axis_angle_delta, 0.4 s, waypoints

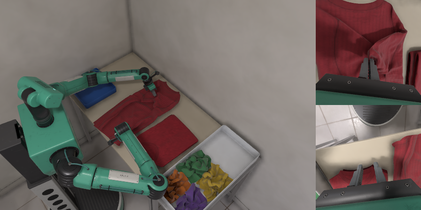R 407 -87 122, 8 1 -100, -21 98 0, 30. L 762 259 65, 24 -22 -94, -2 -97 23, 3. Base. Camera 203 -864 1543, 29 54 -79, 88 -47 0

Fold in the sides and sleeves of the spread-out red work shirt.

right position: 0.0 -0.1 0.0; rotation: 0.20 0.63 0.75 0.6
left position: -0.7 3.3 -2.4; rotation: -0.98 -0.05 -0.21 4.3; gripper: 0.2
base: 0.0 0.0 -0.1
